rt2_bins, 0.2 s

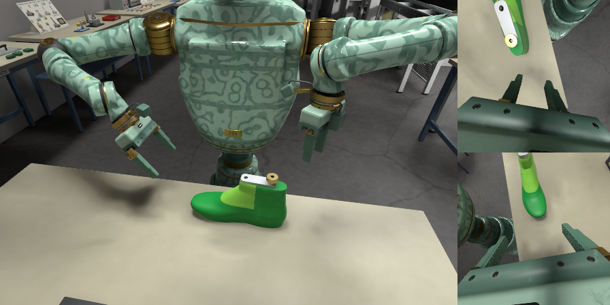R 354 -166 154, 3 61 -79, 100 -5 0, 110. L 363 219 230, 1 -1 -100, -82 57 -1, 46. Base. Camera 913 101 597, -81 -12 -58, -15 99 0

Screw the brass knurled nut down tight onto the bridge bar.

1 128 128 128 128 128 128 0 128 128 128 128 128 128 149 128 128 128
